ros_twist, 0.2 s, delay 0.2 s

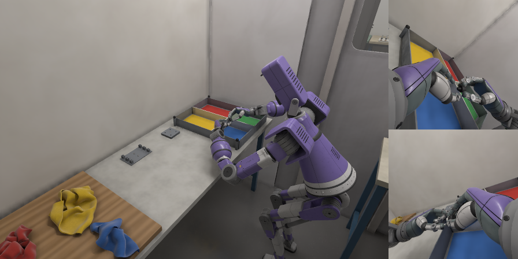R 529 -118 951, 30 86 -42, 94 -19 29, 13, tips 15 32 124, 21 59 125, 4 60 126, -12 53 122. L 541 -82 938, -27 -95 -16, -96 27 -1, 17, tips 15 -24 124, 15 -69 126, 6 -44 74, -10 -40 66. Base. Camera -117 1202 1760, 50 -69 -52, -82 -58 -2

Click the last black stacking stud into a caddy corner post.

right_twist: {linear: {x: -0.004, y: -0.009, z: 0.009}, angular: {x: 0.00, y: 0.00, z: 0.00}}
right_gripper: {position: 0.000}
right_thumb: {thumb_x: 0.000, thumb_y: 0.000, thumb_z: 0.000}
right_index: {index_x: 0.000, index_y: 0.000, index_z: 0.000}
right_middle: {middle_x: 0.000, middle_y: 0.000, middle_z: 0.000}
right_ring: {ring_x: 0.000, ring_y: 0.000, ring_z: 0.000}
left_twist: {linear: {x: 0.005, y: 0.012, z: -0.009}, angular: {x: 0.00, y: 0.00, z: 0.00}}
left_gripper: {position: 0.017}
left_thumb: {thumb_x: 0.000, thumb_y: 0.000, thumb_z: 0.000}
left_index: {index_x: 0.000, index_y: 0.000, index_z: 0.000}
left_middle: {middle_x: 0.000, middle_y: 0.000, middle_z: 0.000}
left_ring: {ring_x: 0.000, ring_y: 0.000, ring_z: 0.000}
cmd_vel: {linear: {x: 0.000, y: 0.000}, angular: {z: 0.00}}
